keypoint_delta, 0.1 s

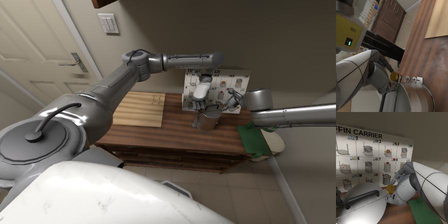R 329 484 433, -27 94 19, 59 1 81, 22, tips 14 24 134, 16 76 135, 7 49 70, -11 45 63. L 179 482 411, 27 94 -20, 59 0 80, 20, tips 15 -26 134, 17 -75 135, 7 -48 72, -11 -45 64. Base. Head 25 51. Camera 660, 0 78 63, 100 0 0

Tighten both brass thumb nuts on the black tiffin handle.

R507500513499499465475499487t500499500i500502500m499500506r500498506 L493500486502500535524500514t500501500i500498500m500501506r500501505 B500500500
